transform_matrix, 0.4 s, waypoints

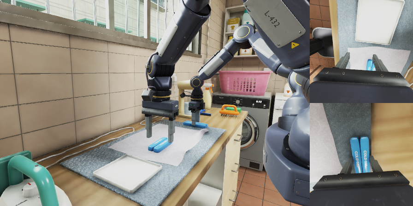R 515 -290 24, -1 0 -100, -3 -100 0, 50. L 476 188 94, 0 0 -100, 100 0 0, 70. Base. Camera 187 697 305, 51 -84 -17, -86 -52 1
right matrix: 1.000 -0.031 -0.006 0.515 -0.031 -1.000 -0.004 -0.290 -0.006 0.004 -1.000 0.024; gripper: 0.050
left matrix: -0.004 1.000 0.002 0.476 1.000 0.004 -0.002 0.188 -0.002 0.002 -1.000 0.094; gripper: 0.070
base: 0.000 0.000 0.000

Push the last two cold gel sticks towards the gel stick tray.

right matrix: 0.993 0.117 0.000 0.516 0.117 -0.993 -0.006 -0.283 -0.001 0.006 -1.000 0.062; gripper: 0.044
left matrix: -0.004 1.000 0.001 0.476 1.000 0.004 -0.002 0.187 -0.002 0.001 -1.000 0.094
